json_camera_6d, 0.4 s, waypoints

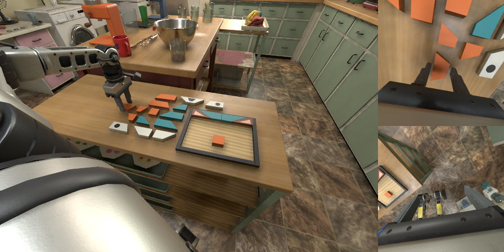R 460 4 166, 0 70 72, 78 45 -44, 110. L -277 -93 655, 0 70 72, -25 70 -67, 47. Base. Head 39 46. Camera 436, 0 -70 -72
{"right": {"position": [0.460, 0.004, 0.166], "rotation": [0.628, -0.559, 0.542, 0.779, 0.451, -0.437], "gripper": 0.110}, "left": {"position": [-0.277, -0.093, 0.655], "rotation": [0.969, 0.174, -0.175, -0.247, 0.696, -0.675], "gripper": 0.047}, "base": [0.000, 0.000, 0.000], "head": [0.679, 0.801]}

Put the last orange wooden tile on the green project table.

{"right": {"position": [0.460, 0.004, 0.166], "rotation": [0.628, -0.559, 0.542, 0.779, 0.451, -0.437], "gripper": 0.110}, "left": {"position": [-0.224, -0.094, 0.614], "rotation": [0.969, 0.174, -0.175, -0.247, 0.696, -0.675], "gripper": 0.047}, "base": [0.000, 0.000, 0.000], "head": [0.676, 0.800]}
